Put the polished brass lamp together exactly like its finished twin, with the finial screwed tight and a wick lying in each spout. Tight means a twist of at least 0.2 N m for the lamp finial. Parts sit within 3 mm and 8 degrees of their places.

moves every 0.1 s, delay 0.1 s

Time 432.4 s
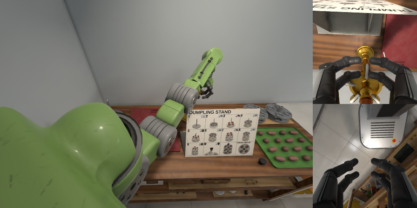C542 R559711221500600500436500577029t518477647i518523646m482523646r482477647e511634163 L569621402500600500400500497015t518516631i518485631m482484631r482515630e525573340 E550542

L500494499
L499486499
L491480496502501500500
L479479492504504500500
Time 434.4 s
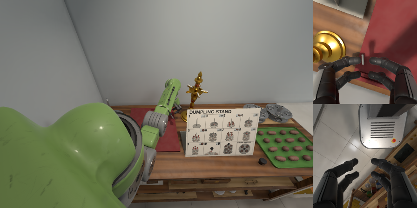C542 R559710221500600500436500577029t518477647i518523646m482523646r482477647e511633163 L532668411508600504406509467016t518516631i518484631m482484631r482516630e500605335 E550542

L507513503
L503505500
hold
hold
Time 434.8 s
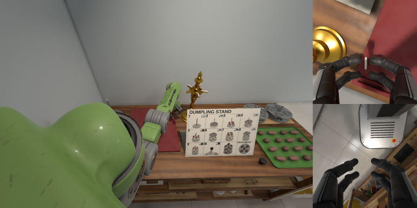C542 R559710221500600500436500577029t518477647i518523646m482523646r482477647e511633163 L534674413509600503407510464016t518516631i518484631m482484631r482516630e501605338 E550542

hold
hold
L501507501500499499500
L501516501500498499500
L501521500
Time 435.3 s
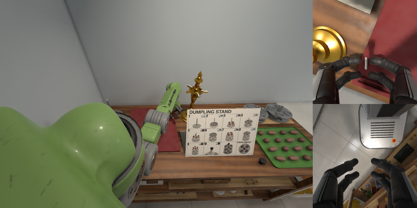C542 R559710221500600500436500577029t518477647i518523646m482523646r482477647e511633163 L534675413510599504408510463016t518516631i518484631m482484631r482516630e501605339 E550542

L500521499
L500517499501500500500
L500513499
L500506499
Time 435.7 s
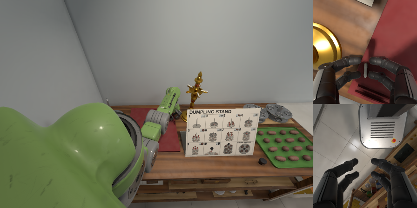C542 R559710221500600500436500577029t518477647i518523646m482523646r482477647e511633163 L534684413510599503408511462016t518516631i518484631m482484631r482516630e502607339 E550542

hold
hold
Lt500497501i500503500m500503500r500498501
Lt500495501i500505500m500505500r500496501
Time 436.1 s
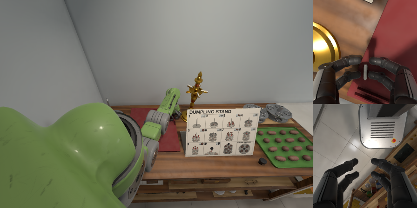C542 R560710222500600500436500577029t518477647i518523646m482523646r482477647e511633163 L535685414510599504408511462015t518516630i518484631m482484631r482515630e502608340 E550542

Lm500505500r500496500
Lt500496500i500505500m500505500r500495500
Lt500497500i500505500m500505500r500495500
Lt500497500i500505500m500505500
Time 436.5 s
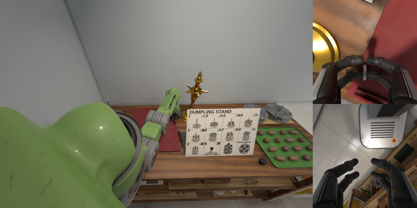C542 R560710222500600500436500577029t518477647i518523646m482523646r482477647e511634163 L534685414510599504408511462004t518510630i518490631m482490631r482511630e502608340 E550542

Lt500497501i500505500m500500499r500501501
Lt500496500m500500499r500501500
Lt500501500i500501500m500502499r500499500
Lt500499498i500504497m500506497r500495498
